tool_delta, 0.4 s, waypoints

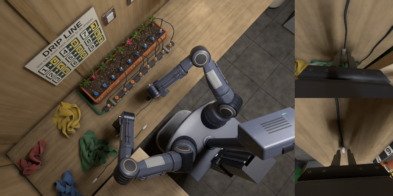R 115 1280 351, 34 86 37, -72 0 69, 21. L -184 1280 36, -35 87 -36, 72 0 -69, 21. Base. Camera 1307, 0 98 21, 100 0 0

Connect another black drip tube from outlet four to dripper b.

R505500510 L505501510500500500500 B500500500
